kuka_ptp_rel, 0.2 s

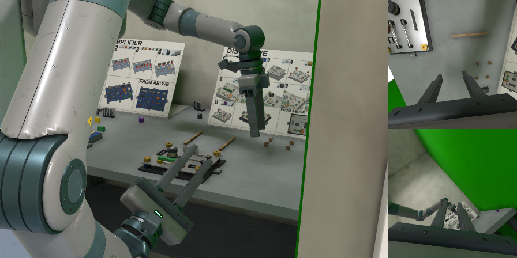R joints -39 37 -36 99 23 74 -148, 221 -216 169, 81 36 46, 58 -43 -69, 30. L joints 61 27 -88 98 59 -74 23, 579 71 92, 11 -11 -99, 76 65 1, 64. Torso joints 929. Base. Camera -197 -957 512, 46 83 -31, 88 -48 1

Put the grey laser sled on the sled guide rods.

L: PTP_REL {A1 0.61, A2 -3.06, A3 2.05, A4 -9.64, A5 1.88, A6 3.63, A7 -5.76}
